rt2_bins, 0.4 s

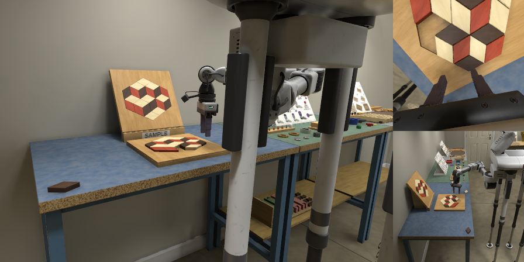R 587 -94 76, 1 0 -100, 95 -31 1, 52. Base. Camera -232 492 300, 81 -54 -21, -55 -84 2

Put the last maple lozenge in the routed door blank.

0 91 83 129 128 127 185 134 128 128 128
